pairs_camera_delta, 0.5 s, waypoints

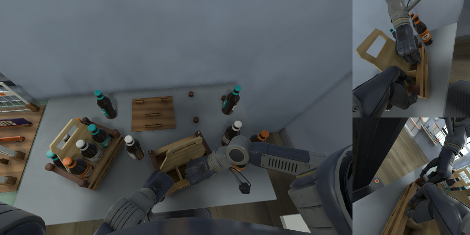R 73 229 659, -6 40 91, -91 36 -22, 0, tips 14 35 125, 16 57 126, 6 44 74, -9 40 66, -21 39 59. L -40 260 616, 0 50 87, -58 70 -40, 11, tips 14 -29 124, 16 -66 126, 6 -44 72, -10 -41 64, -22 -41 58. Base. Head -6 60. Camera 773, 0 -50 -87

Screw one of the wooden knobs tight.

R: position x=+4 y=+2 z=+8 rotation rx=+0.2 ry=+0.5 rz=-0.4 grip=+2 thumb thumb_x=-1 thumb_y=-1 thumb_z=+1 index index_x=+0 index_y=+1 index_z=+0 middle middle_x=+0 middle_y=+0 middle_z=+0 ring ring_x=+0 ring_y=+0 ring_z=+0 little little_x=+0 little_y=+0 little_z=+0 | L: position x=+0 y=+0 z=+0 rotation rx=-0.1 ry=+0.0 rz=+0.1 grip=-3 thumb thumb_x=-3 thumb_y=+2 thumb_z=+1 index index_x=+2 index_y=-1 index_z=+0 middle middle_x=+0 middle_y=+0 middle_z=+0 ring ring_x=+0 ring_y=+0 ring_z=+0 little little_x=+0 little_y=+0 little_z=+0 | base forward=+0 left=+0 turn_left=+0.0 | head pan=-0.1 tilt=+0.0
